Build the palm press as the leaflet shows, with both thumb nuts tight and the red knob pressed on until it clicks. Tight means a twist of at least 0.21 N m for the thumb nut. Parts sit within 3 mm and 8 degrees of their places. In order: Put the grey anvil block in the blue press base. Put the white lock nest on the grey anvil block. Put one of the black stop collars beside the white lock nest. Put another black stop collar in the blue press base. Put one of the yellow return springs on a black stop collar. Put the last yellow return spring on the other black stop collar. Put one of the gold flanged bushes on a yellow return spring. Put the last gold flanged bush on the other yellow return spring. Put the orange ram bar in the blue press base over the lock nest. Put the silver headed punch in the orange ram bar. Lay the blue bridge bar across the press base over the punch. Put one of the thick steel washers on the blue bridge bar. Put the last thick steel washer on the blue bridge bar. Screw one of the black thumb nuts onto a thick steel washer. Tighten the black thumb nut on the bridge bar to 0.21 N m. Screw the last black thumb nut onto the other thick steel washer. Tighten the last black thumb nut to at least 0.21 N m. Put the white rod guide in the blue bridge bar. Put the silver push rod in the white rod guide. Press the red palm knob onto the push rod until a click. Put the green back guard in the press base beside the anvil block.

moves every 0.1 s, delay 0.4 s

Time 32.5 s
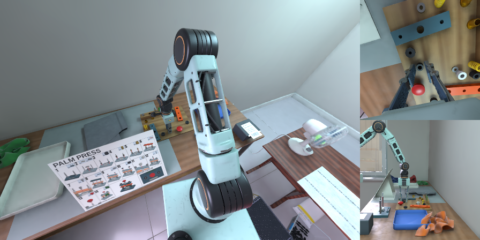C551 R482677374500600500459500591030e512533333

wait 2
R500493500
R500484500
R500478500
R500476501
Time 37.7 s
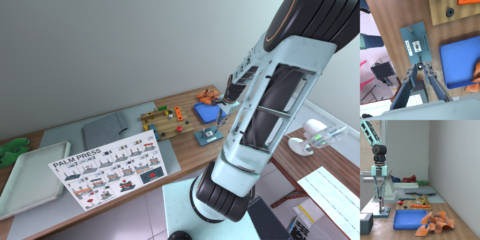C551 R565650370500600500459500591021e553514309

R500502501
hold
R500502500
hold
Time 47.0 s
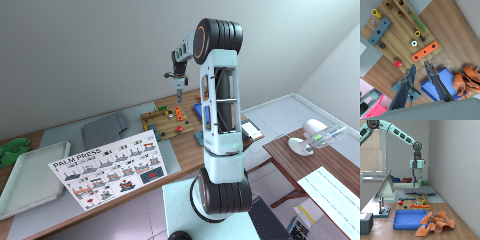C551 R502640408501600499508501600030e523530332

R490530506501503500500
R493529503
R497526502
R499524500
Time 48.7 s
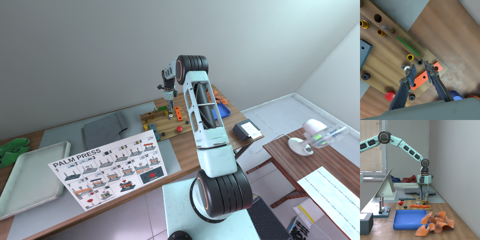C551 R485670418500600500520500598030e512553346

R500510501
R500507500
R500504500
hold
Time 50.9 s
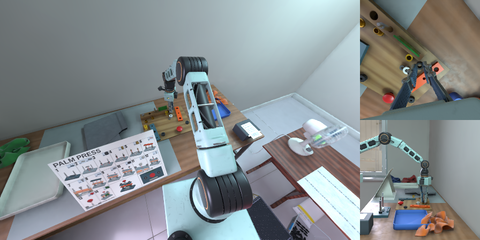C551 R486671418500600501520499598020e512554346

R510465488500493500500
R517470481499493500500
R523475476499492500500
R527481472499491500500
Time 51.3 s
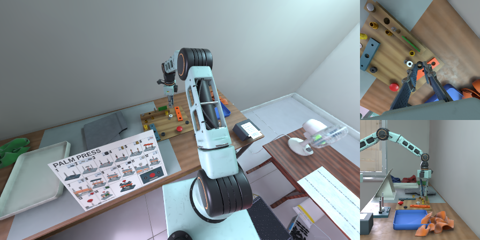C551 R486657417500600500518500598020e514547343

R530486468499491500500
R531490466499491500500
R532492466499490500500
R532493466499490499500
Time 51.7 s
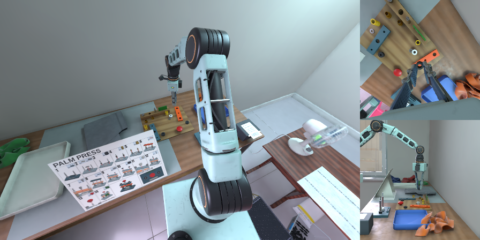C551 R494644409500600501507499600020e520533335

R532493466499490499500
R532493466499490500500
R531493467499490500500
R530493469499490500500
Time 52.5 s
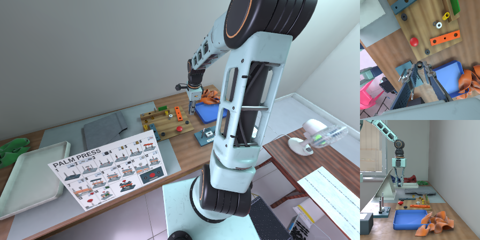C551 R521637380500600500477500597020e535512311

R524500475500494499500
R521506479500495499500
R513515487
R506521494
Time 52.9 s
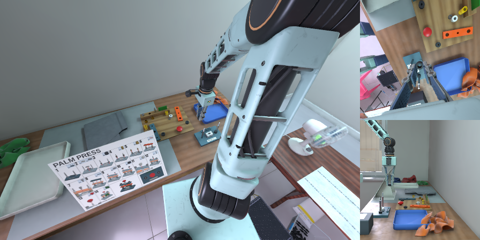C551 R533634367500600500465500593020e539507299

R502521498
R500518499500500500500
R500510500
hold
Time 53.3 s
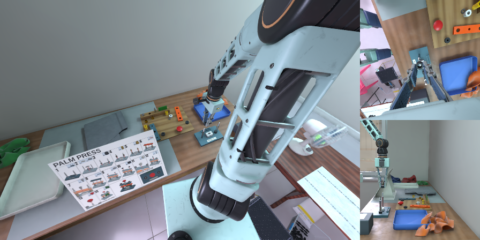C551 R540639359500600500459500591020e540505294

hold
hold
hold
hold
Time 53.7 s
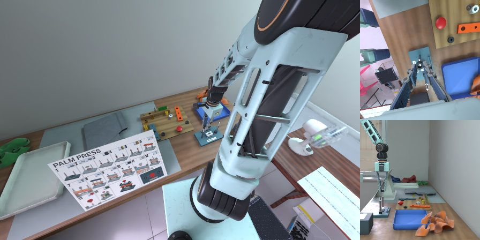C551 R541645359500600500459500591020e542507300

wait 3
R499500500
hold
R499502499
R500505499
R500506500
R500506500
R500506500
R500506500
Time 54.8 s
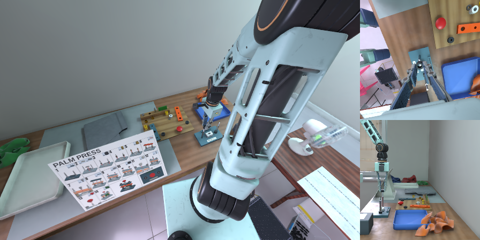C551 R540645359500600500459500591020e542507300

R500506501
R499506500
R499506500
R500505500
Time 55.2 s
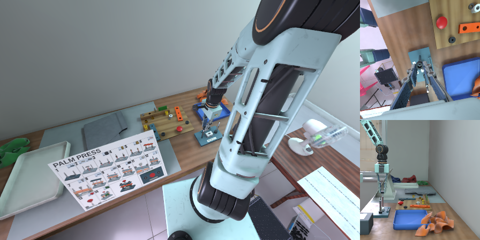C551 R540648359500600500459500591020e543508302

R501505500
R500505501
R500504500
hold
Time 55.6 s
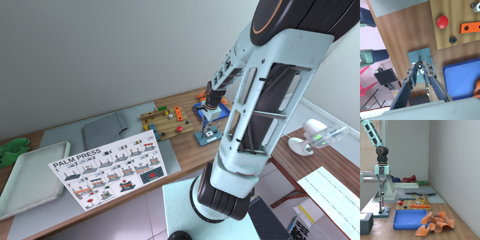C551 R540650359500600500459500591020e543509304

R500502499
hold
R500502500
hold
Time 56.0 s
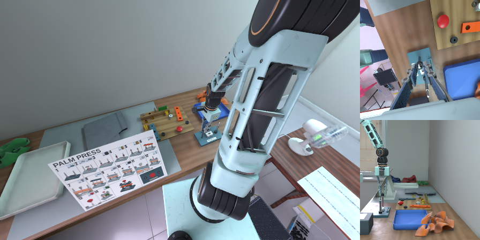C551 R540652359500600500459500591020e543510306

R499502500
R499502500
R500502500
R500502500
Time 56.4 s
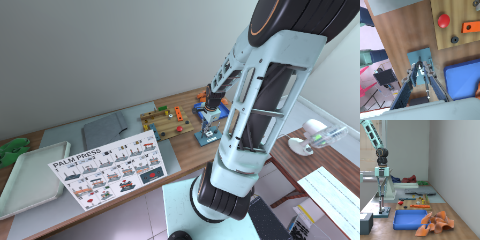C551 R540653359500600500459500591020e544510306

R500503500
R500505500
R500506500
R500506500
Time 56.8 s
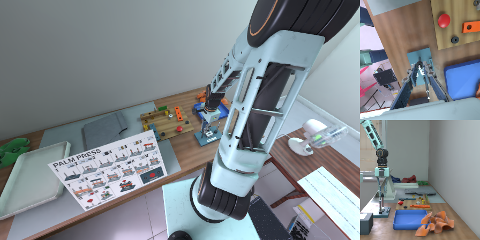C551 R540654359500600500459500591020e543511307

R500506500
R500506500
R500505500
R500505500
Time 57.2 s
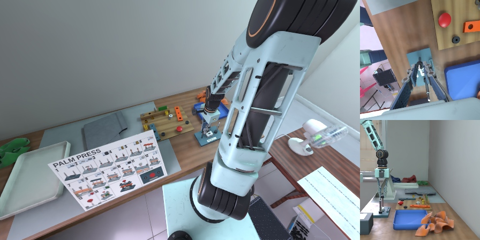C551 R540656359500600500459500591020e544512308

R500506500
R500506500
R500506500
R499505499
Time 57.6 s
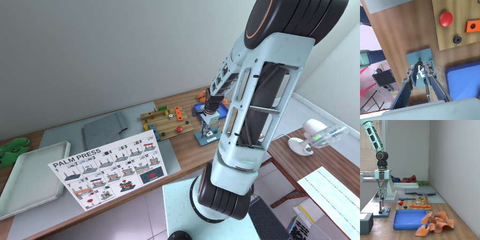C551 R540658359500600500459500591020e544513310

R499506500
R500506500
R500506500
R499506500
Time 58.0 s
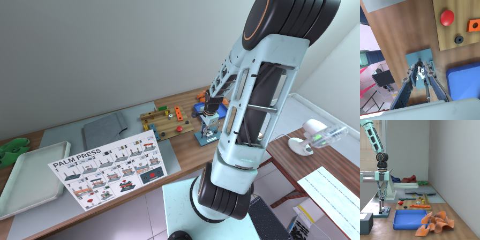C551 R540661359500600500459500591020e544514312

R499505500
R500506500
R500506500
R500505500
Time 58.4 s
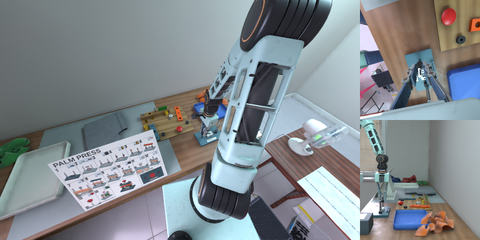C551 R540663359500600500459500591020e544515314

R500505500
R500506500
R500506500
R500505500
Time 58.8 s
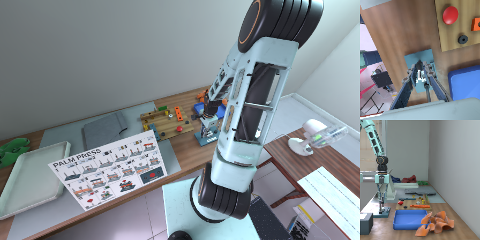C551 R540666359500600500459500591020e544517317

R500506500
R500506500
R500506500
R500506499
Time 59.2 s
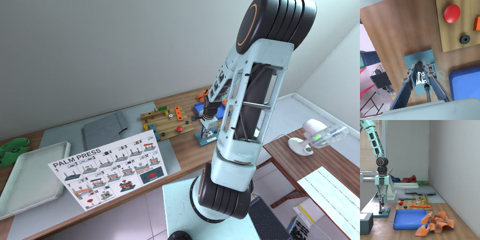C551 R540668359500600500459500591020e545518319

R500505499
R500505500
R500504500
R500503500
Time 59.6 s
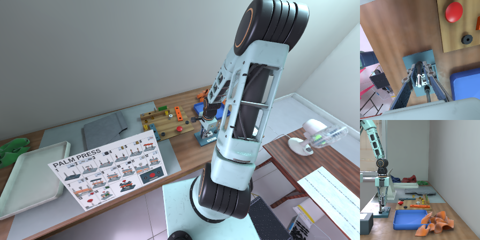C551 R540671359500600500459500591020e544520321

R500503500
R500503500
R500502500
R500501500
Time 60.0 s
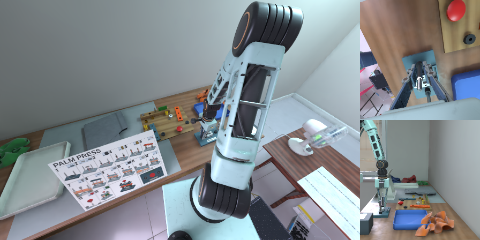C551 R540673359500600500459500591020e544521322

R500502500
hold
R500502500
hold
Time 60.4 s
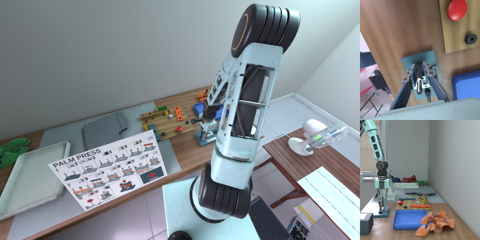C551 R540674359500600500459500591020e544522323

R500500500
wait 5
R500500500500500500515
R500500501500500500511
hold
R500500500
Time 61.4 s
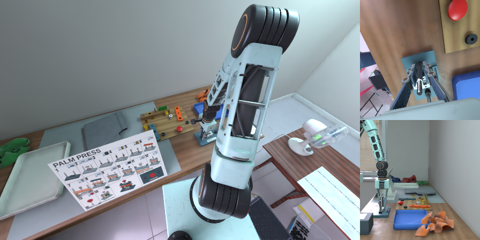C551 R540674359500600500459500591020e544522323

hold
hold
R500493500
R500486500
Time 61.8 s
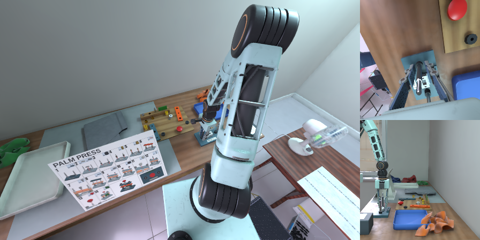C551 R540674359500600500459500591031e544522324

R500480500
R500478500
R500476500
R499473500
R499470500
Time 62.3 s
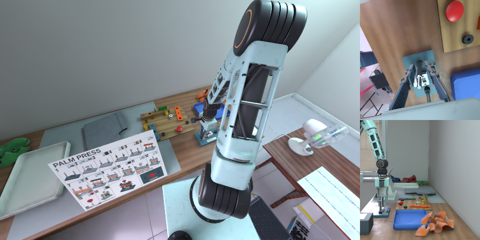C551 R540670359500600500459500591031e545520321

R499468500
R499465500
R499464500
R498462501
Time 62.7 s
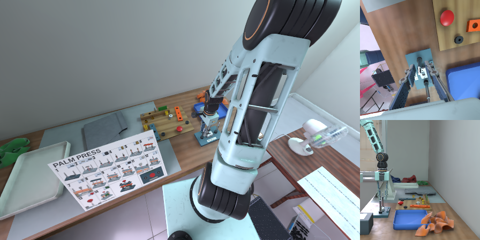C551 R540661359500600500459500591031e545514312

R494462502
R483466504
R471472507
R461486508
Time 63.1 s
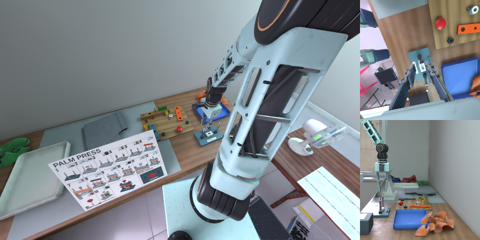C551 R540645359501600501459500591031e542507300

R456497509499500500504
R454504510
R453505511
R454506510501500501497
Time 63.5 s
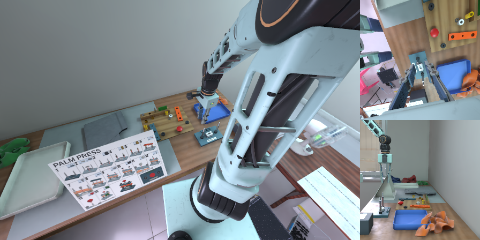C551 R530629361501600501459499591031e537503290

R453507510
R455506510
R454506510
R454506509
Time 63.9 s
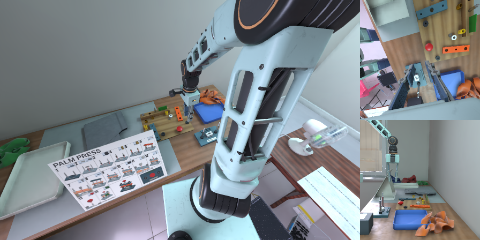C551 R513630364501600500459501591035e534505296

R452506509
R451506510500500500504
R451506510
R454507510
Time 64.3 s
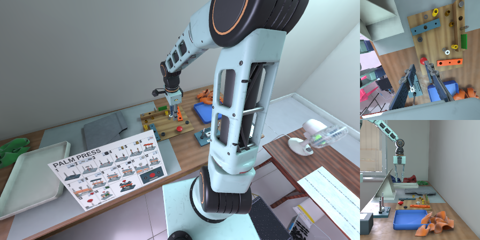C551 R490634369501600500460500591032e528509306

R455507510501500501497
R457510510
R458513510
R462518508
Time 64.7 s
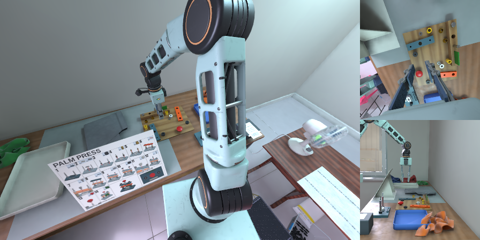C551 R469636373501600500460501591036e519516315

R468522506
R476528505
R483532504
R489534503500500501504
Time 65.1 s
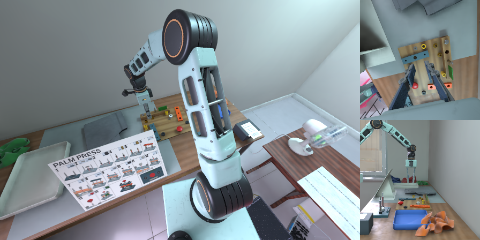C551 R452640376501600500460501592033e508524323

R494532501
R498530500
R499528499501500501497
R500525500
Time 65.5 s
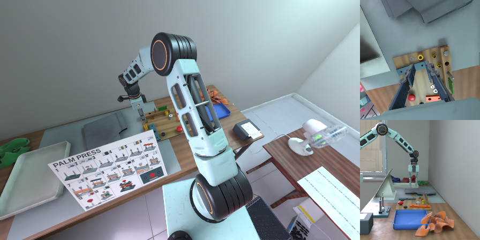C551 R441654379501600500460501591033e499535329

R501523500
R500519500
R499516500
R499509501
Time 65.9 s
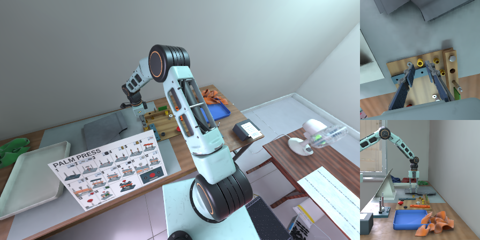C551 R439667379500600500460500591034e495542333

hold
hold
hold
hold
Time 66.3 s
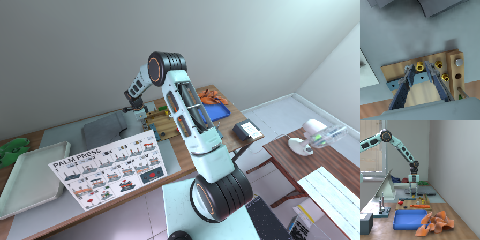C551 R439675379500600500460500591034e493547335

R501500500500500500466
hold
R500500500
hold
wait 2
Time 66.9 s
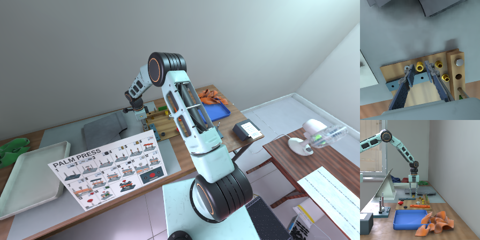C551 R439675379500600500460500591032e493547335

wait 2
R500493500
R500485500
R500479500
R500477500
